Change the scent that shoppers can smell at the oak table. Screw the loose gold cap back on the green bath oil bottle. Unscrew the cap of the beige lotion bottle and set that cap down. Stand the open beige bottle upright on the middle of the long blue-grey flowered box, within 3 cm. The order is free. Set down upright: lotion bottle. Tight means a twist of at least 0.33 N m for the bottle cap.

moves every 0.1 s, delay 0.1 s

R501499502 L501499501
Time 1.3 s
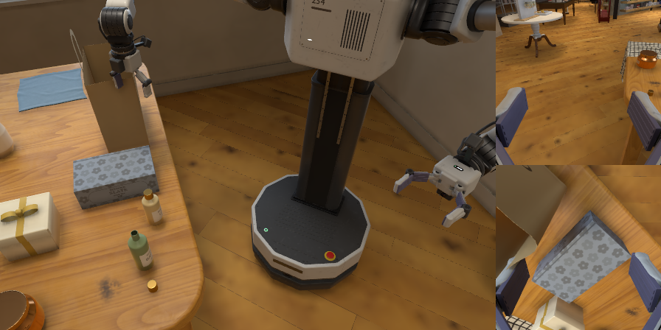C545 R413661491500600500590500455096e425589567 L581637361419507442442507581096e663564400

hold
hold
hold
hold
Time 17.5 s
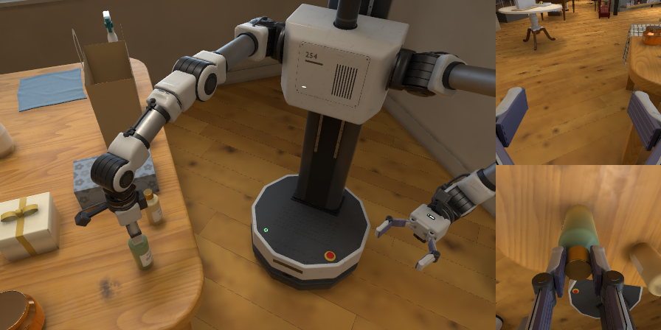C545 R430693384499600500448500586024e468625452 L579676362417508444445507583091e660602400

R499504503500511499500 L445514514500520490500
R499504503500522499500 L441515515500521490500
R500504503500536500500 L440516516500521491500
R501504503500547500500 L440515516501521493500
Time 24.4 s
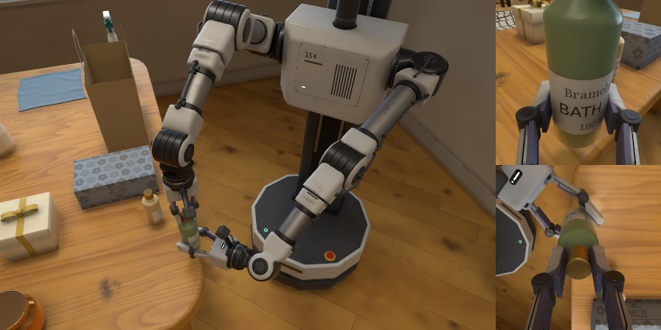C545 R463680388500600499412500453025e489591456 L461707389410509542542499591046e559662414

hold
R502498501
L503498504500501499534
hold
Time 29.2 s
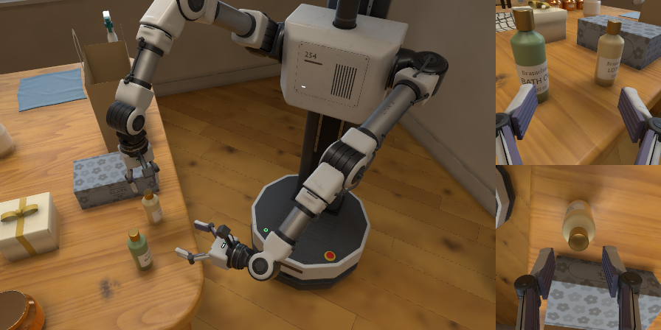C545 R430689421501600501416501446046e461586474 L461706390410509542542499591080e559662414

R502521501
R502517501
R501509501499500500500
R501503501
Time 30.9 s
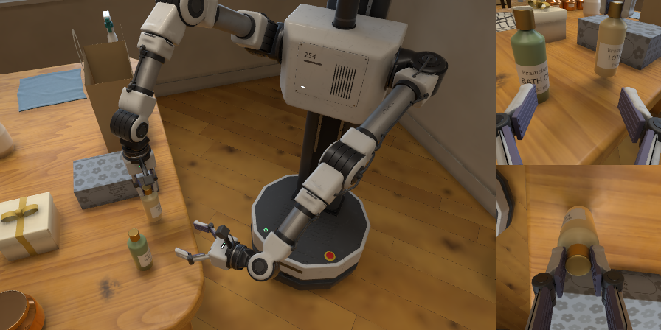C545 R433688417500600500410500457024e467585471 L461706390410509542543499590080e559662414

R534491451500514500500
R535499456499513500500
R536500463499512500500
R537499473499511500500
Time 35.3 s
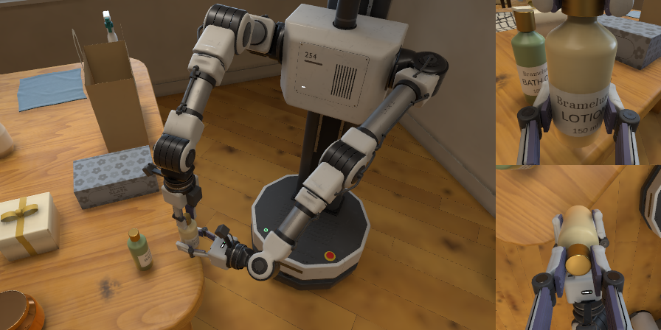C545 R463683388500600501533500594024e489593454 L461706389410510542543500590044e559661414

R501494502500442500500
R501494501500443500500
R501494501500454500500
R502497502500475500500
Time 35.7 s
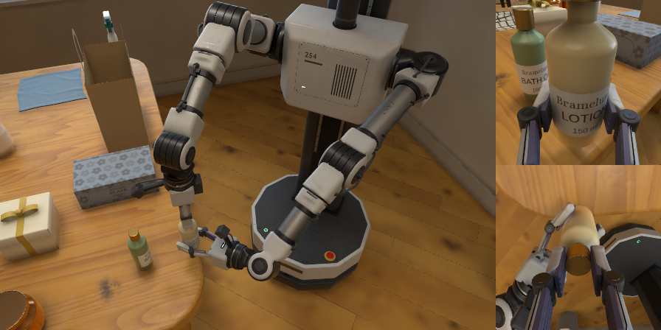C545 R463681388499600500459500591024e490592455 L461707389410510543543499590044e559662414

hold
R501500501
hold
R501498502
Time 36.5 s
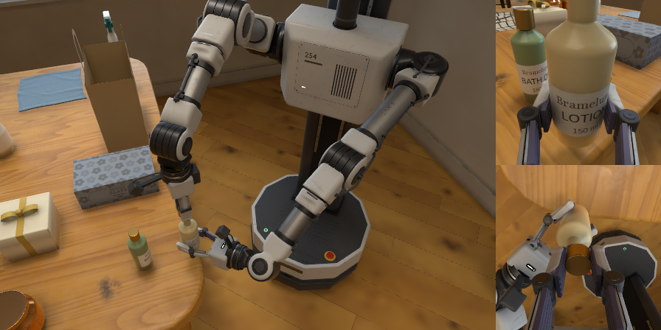C545 R459675391499600500465500594024e488587458 L461706389410509543543500590044e559662414

R465516537500545500500
R464531537500547500500
R466541535501548500500
R469544533501549501500
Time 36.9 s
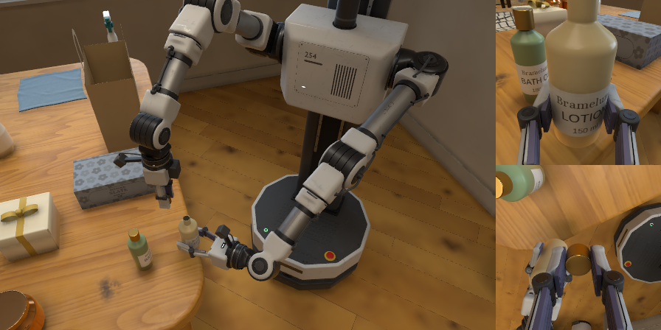C545 R445686406501600500528500596024e475586465 L461707390410510542543499590044e559662414

R470546533501549501500
R471547532500547501500
R475549527500540501500
R482549521501531501500
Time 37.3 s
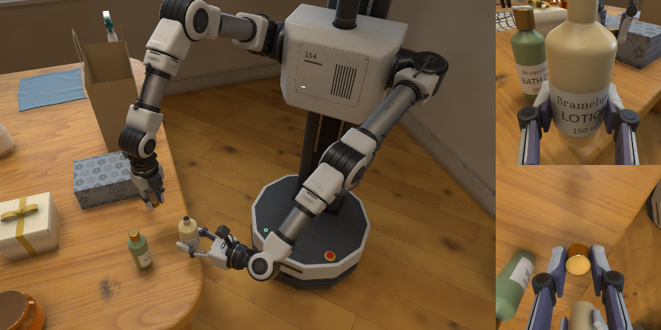C545 R433705418501600500580499560024e461595468 L461707390410510542543500590044e559662414

R491547512501518502500
R497542505
R501531502
R501520501
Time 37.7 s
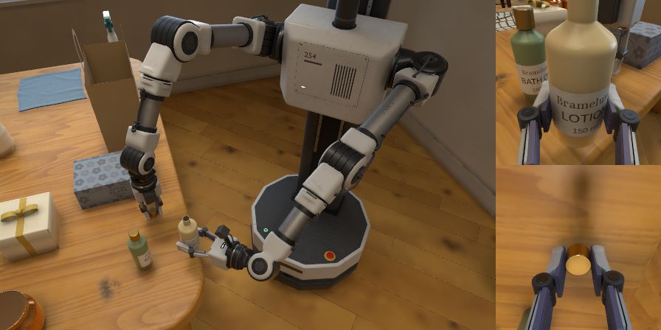C545 R430722421500600501588500547024e457607464 L461707389410510542543499590044e559662414

R501509501499500500500
R502503501500500500526
hold
hold
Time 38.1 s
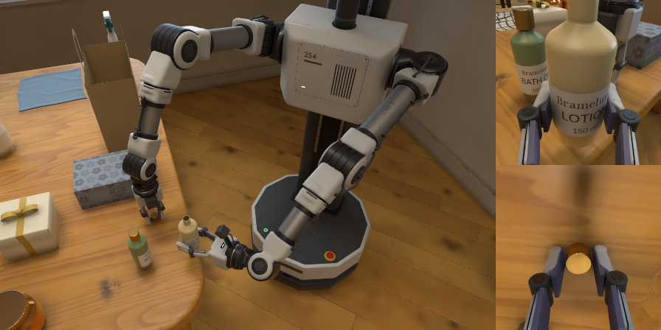C545 R430725421500600501588500547049e457609464 L461707390410509542543500590044e559662414

R501499500
hold
R501499501
hold
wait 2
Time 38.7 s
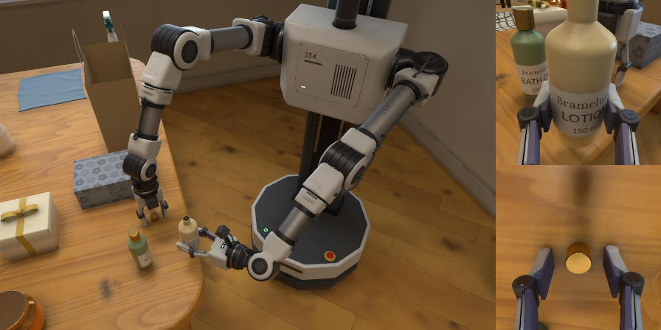C545 R430725421500600501588500547051e457609464 L461707389410509542543500590044e559662414

R501484500497503501500
R502469499494507503527
R509455496489512507500
R517450492486515509500
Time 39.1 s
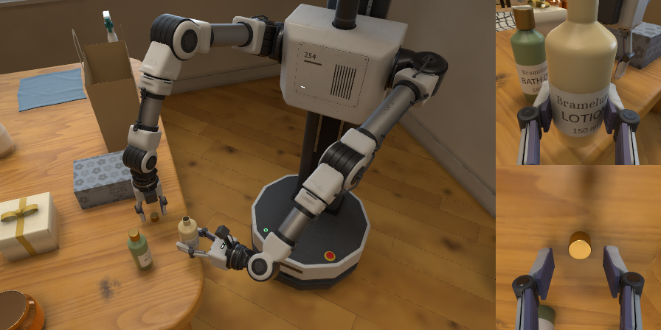C545 R431715420495600493592507538062e459598467 L461707389410509543543499590044e559662414

R528452485483514510500
R537458480480513509500
R543462477478512504500
R544465477476510499500
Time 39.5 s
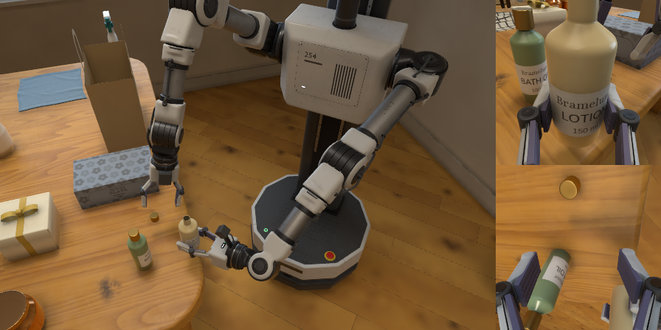C545 R445697412480593469595526515078e475581469 L461707390410509543543499590044e559662414

R537473479478507495500
R529483483481505492500
R526490484484504489500
R523493480484505485500
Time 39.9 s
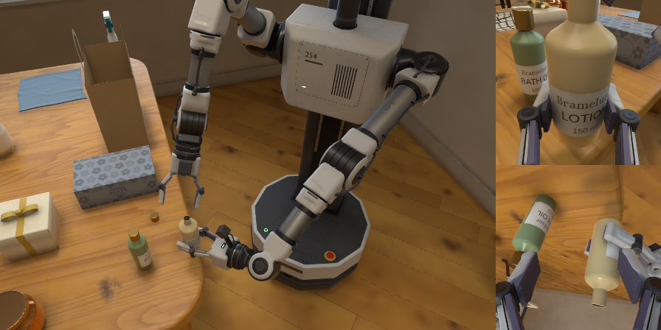C545 R458688403484583447598519500078e486575469 L461706390410509543543500590044e559662414

R520496478484506482500
R513499485488504485500
R505500494494502492500
R501500499
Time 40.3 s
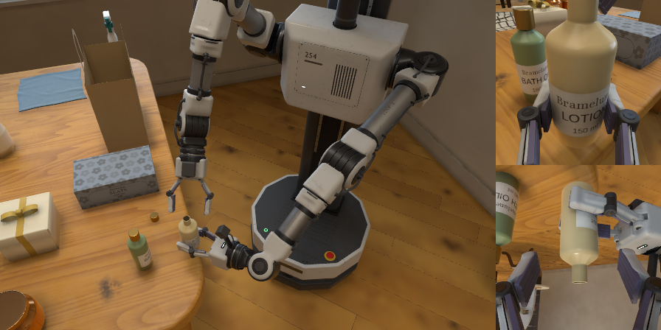C545 R463687397495576435600500492078e485577467 L461707389410509542543500590044e559662414

hold
hold
hold
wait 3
R500507494
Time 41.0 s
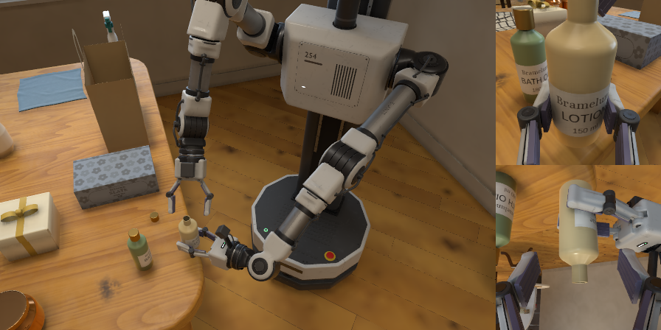C545 R463687397495576435600500492078e485577467 L461707390410509542543499590044e559662414

R500515487
R500521482
R500521481499500501500
R500519483
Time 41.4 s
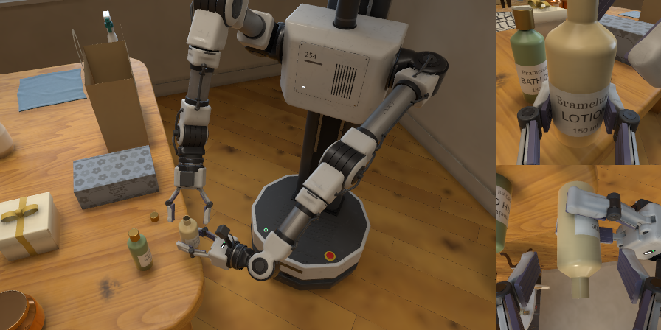C545 R463694391495576435600500492078e484585461 L461707389410510542543499590044e559662414

R501514487
R501507494
R501502499
hold
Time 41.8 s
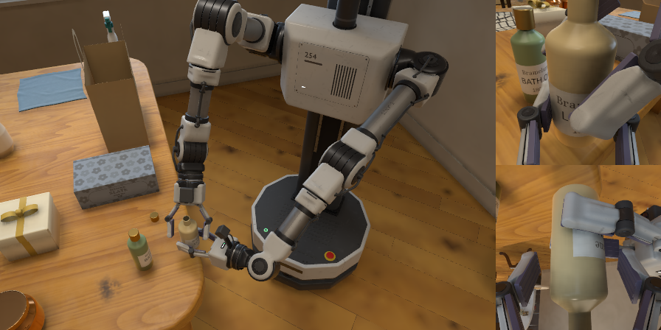C545 R462699386495575434600500492078e484590458 L461707389410509542543500590044e559662414

R501499501500500500460
R501499501500500500460
R501499501500500500460
R501499501500500500460
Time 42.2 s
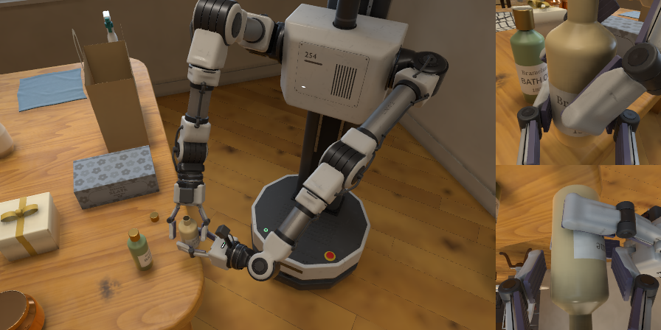C545 R462699386495575434600500493046e484590458 L461707389410510542543499590044e559662414

R501499501499500500490
R501499501499500500490
R502499501500500500490
hold
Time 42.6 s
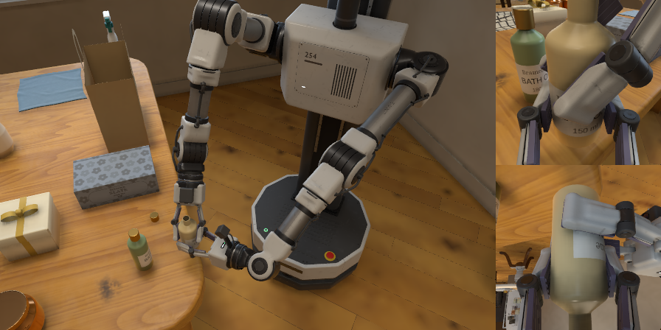C545 R462699386495575434600500492045e484590458 L461707389410510542543500590044e559662414

hold
hold
R501499501
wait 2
L503498502500500500537
hold
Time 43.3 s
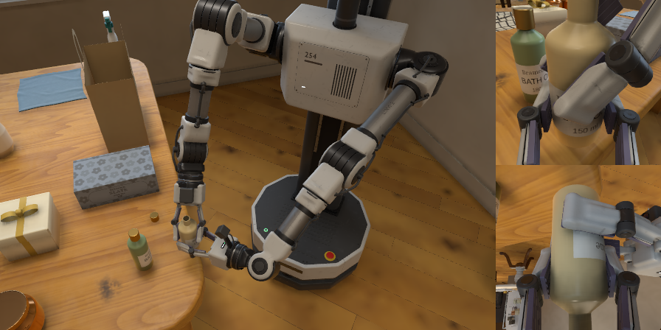C545 R462699386495575434600500492045e484590458 L461707389410510542543499590044e559662414

hold
hold
hold
hold
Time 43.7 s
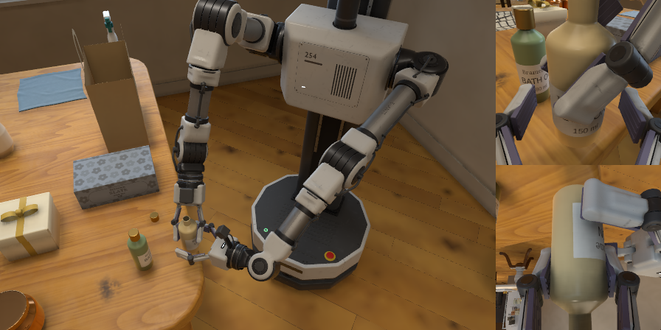C545 R462699386495575434600500492045e484590458 L461707389410510542543499590082e559662414

R495495504 L508497500
R483490510 L518496495
R471485519500502500500 L529495490
R461483528501506500500 L537494487
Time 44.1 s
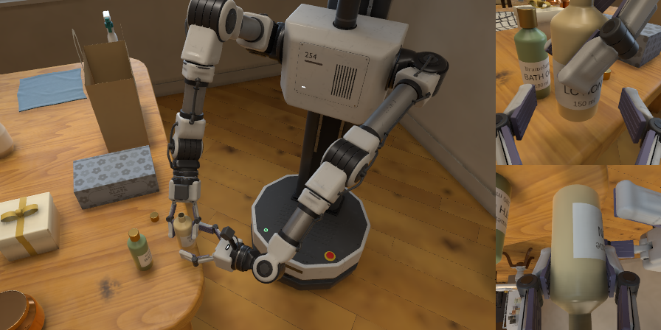C545 R456696390495575434600500492045e477587463 L467706387410509542542499591082e561655411

R457483536502510500500 L540494485
R457486542503515500500 L540494484
R458490545503518500500 L535495486
R459492547503520500500 L529496489
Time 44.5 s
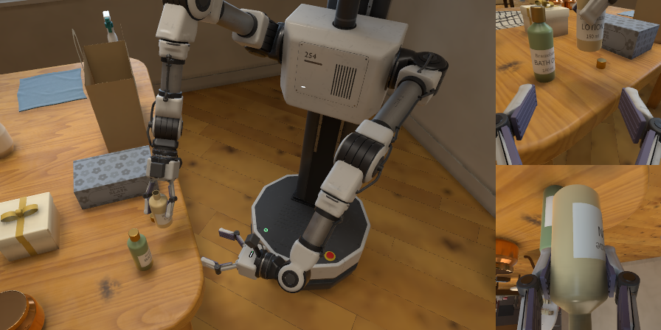C545 R438691405484577438597499474045e462581478 L481704380410510542542499591081e567646404

R459492548503520500500 L519497493
R459492547502520501500 L509498498
R459492547502520501500 L504498500
R459493547501520501500 L502499501
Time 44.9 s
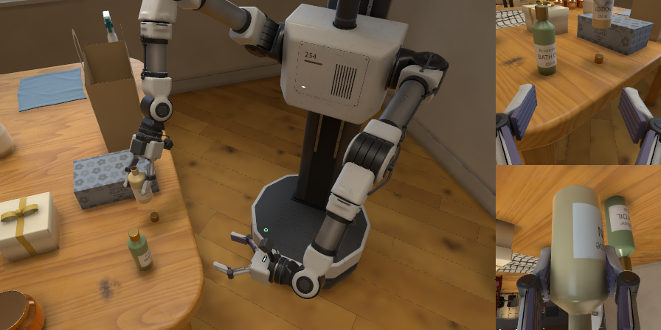C545 R421688424469578445586499450045e448579497 L486704378410510542542499591081e569644402

R458492548501520501500
R459492548500519502500
R460494547500519502500
R463498543500518502500
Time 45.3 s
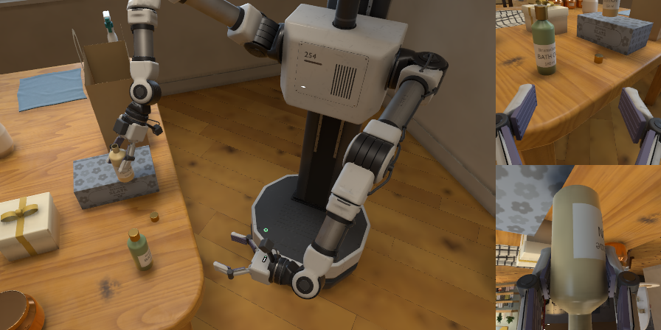C545 R404685443455577454571499430045e436585521 L486704378410510542543499590081e569645402

R470503536500516502500
R477508527499513502500
R486508518499510502500
R494504509
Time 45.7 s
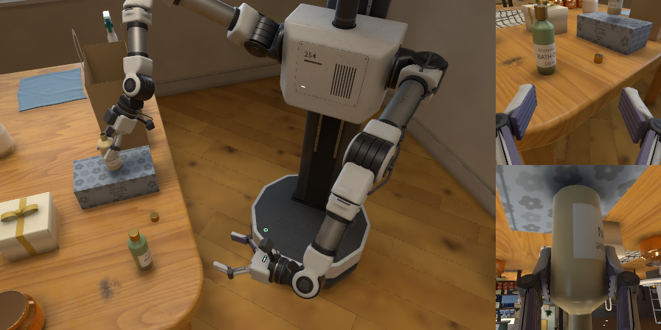C545 R394688454446575462557499418045e430592532 L486704378410510542543499590081e569645402

hold
hold
hold
R501498501
L502498502
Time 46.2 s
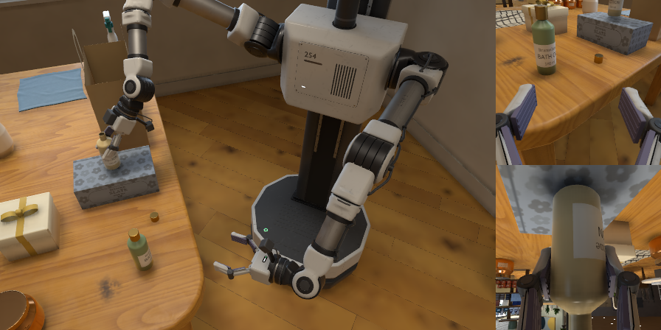C545 R393689455445575463556500417045e430593532 L486704378410510542543499590081e569645402

L503497502
hold
hold
hold
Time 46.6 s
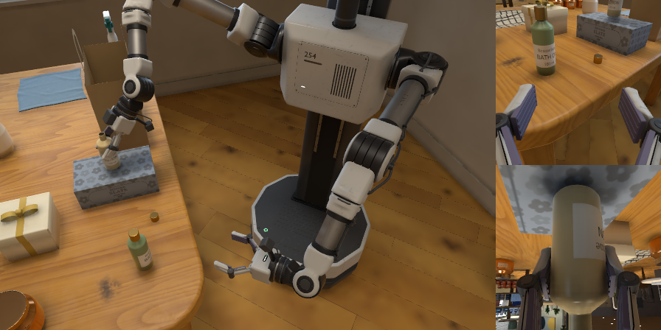C545 R393689455445575463556500417045e430593532 L486703378410510542543499591081e569644402

R502501501
R502504501
R502506502
R502505502
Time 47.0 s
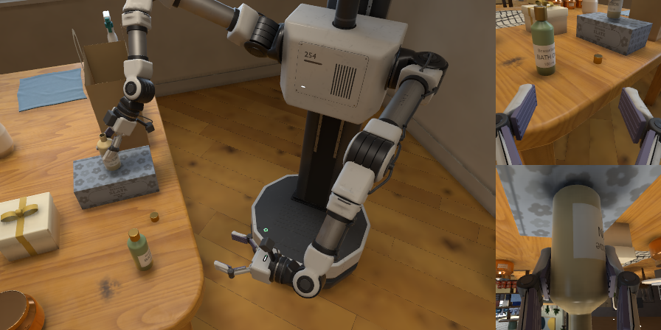C545 R393691455445575463556500417045e429593530 L486703378410510542543499590081e569644402

R502503501
R502501501500500500533
R501500501
hold
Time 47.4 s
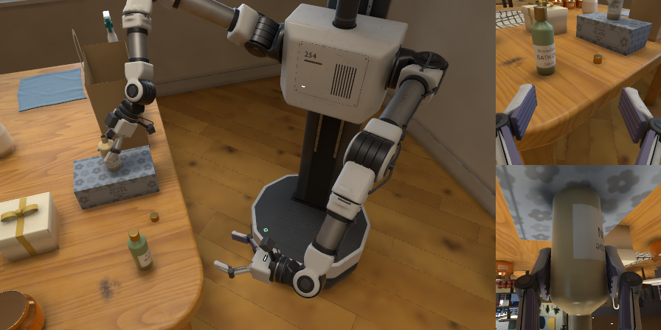C545 R394692455445575463556500417067e429594530 L486703378410510542543499590081e569644402

L501499501
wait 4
R502498501
hold
hold
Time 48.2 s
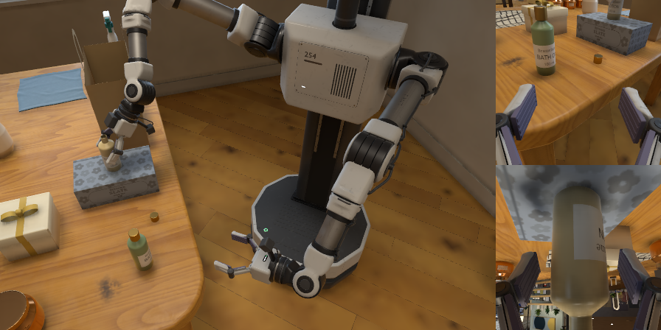C545 R394692455445575463556500417078e429594530 L486703378410510542543499590081e569644402

hold
R511487507
R521474514
R530464520
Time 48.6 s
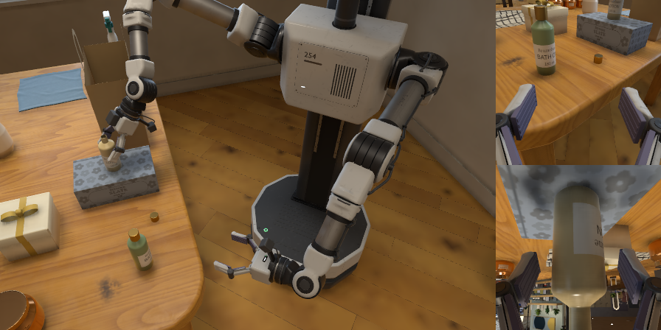C545 R397687457445575463556500417078e429593537 L486704378410510543543499590082e569644402

R532461522
R528466520
R521475515
R512486508
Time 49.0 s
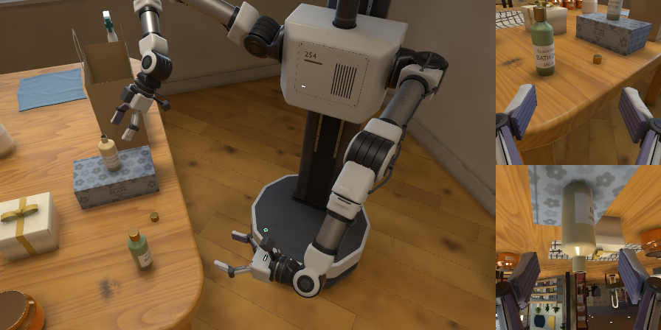C545 R408674465446575462556499417078e430597555 L486703379410510543543499590081e569644402

R505494503
hold
hold
hold
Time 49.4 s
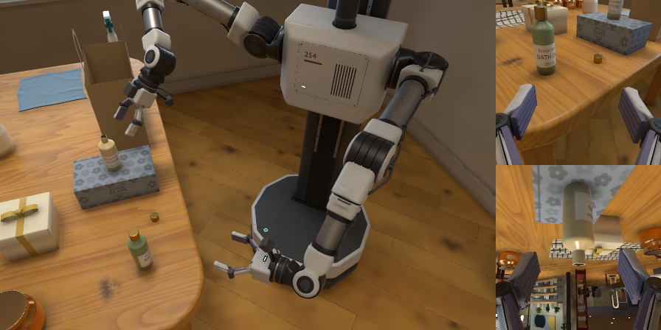C545 R409673465445575463556500417078e430597556 L486703378410510542543499590081e569644402

hold
hold
hold
hold
hold
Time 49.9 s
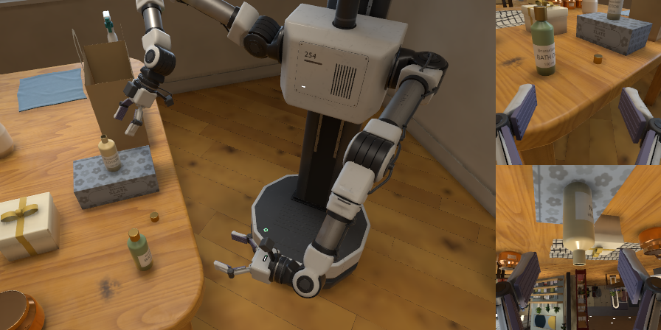C545 R409673465445575463556500417078e430597556 L486703379410510542543499590082e569644402

hold
hold
hold
hold
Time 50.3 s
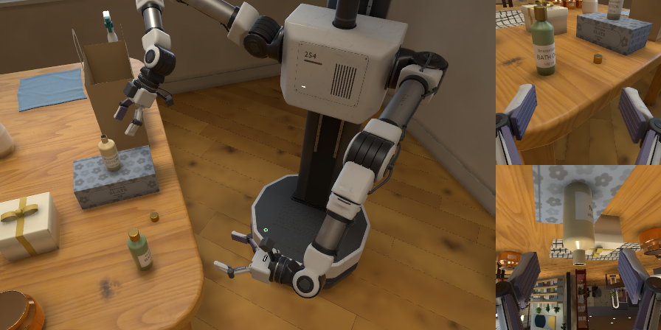C545 R409673465445575463556500417078e430597556 L486703379410510542543499590082e569644402

done
